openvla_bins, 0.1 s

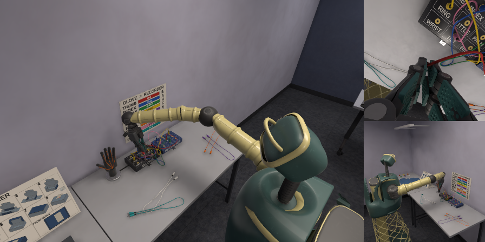R -262 183 1381, 26 86 44, 41 -51 75, 5. Base. Camera 1152, 3 -82 -58

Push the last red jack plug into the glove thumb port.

122 125 133 131 114 131 2 128 128 128
